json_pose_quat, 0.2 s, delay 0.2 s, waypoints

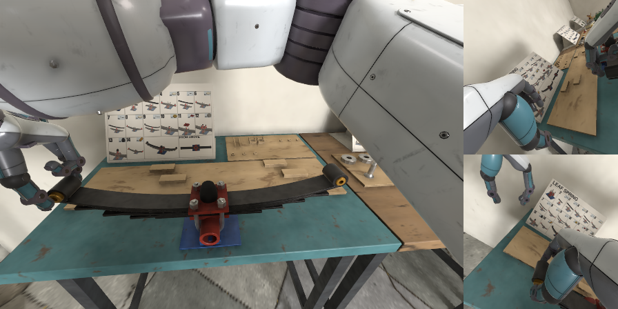R 565 313 152, 0 0 -100, 100 -2 0, 35, tips 21 19 153, 21 96 155, 8 54 93. L 711 493 185, 17 -20 -97, -63 73 -26, 57, tips 21 -19 153, 30 -97 155, 6 -96 155. Base. Head -4 31. Camera 271 -6 390, 85 -6 -52, -7 -100 0
{"right": {"position": [0.565, 0.313, 0.152], "rotation": [0.002, -0.714, -0.700, 0.000], "gripper": 0.035, "thumb": [0.021, 0.019, 0.153], "index": [0.021, 0.096, 0.155], "middle": [0.008, 0.054, 0.093]}, "left": {"position": [0.711, 0.493, 0.185], "rotation": [0.046, -0.345, 0.929, -0.124], "gripper": 0.057, "thumb": [0.021, -0.019, 0.153], "index": [0.030, -0.097, 0.155], "middle": [0.006, -0.096, 0.155]}, "base": [0.000, 0.000, 0.000], "head": [-0.070, 0.542]}

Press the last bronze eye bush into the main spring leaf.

{"right": {"position": [0.566, 0.313, 0.151], "thumb": [0.021, 0.020, 0.153]}, "left": {"index": [0.030, -0.098, 0.154]}}
